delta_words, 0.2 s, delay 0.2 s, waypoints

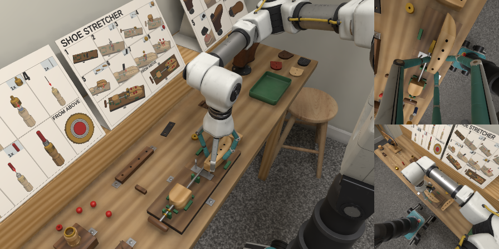R 82 748 627, -1 100 7, 76 5 -65, 46, tips 0 -24 200, 26 18 199, -29 16 200. Base. Camera 835, 0 69 72, 100 0 0

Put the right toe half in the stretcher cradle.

R right 1 down 5 near 1 tipaway 1 close 14t500519495i495486497m502489499
